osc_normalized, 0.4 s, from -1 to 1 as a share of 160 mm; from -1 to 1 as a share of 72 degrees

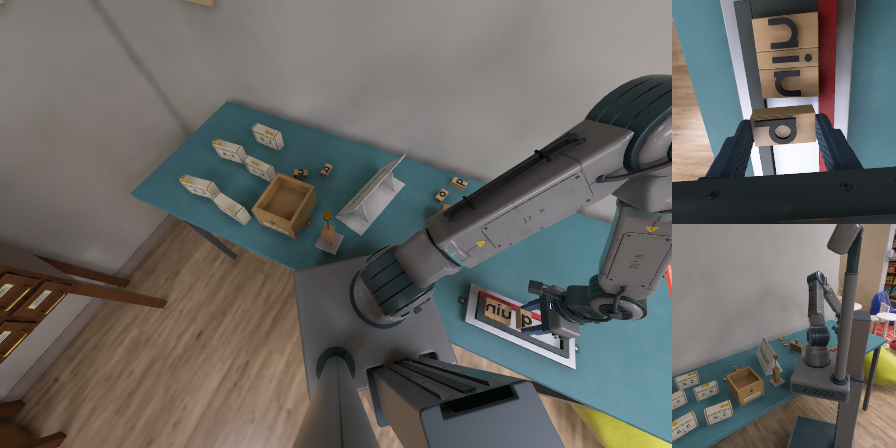R -81 -391 74, -11 8 -99, 80 -58 -14, 55. Base. Head -12 63. Camera -15 136 746, 44 -9 -89, -21 -98 0

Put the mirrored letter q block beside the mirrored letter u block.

[0.004, -0.002, -0.036, -0.002, 0.003, -0.001, 0.19, 0.000, 0.000, 0.000, 0.000, 0.000]
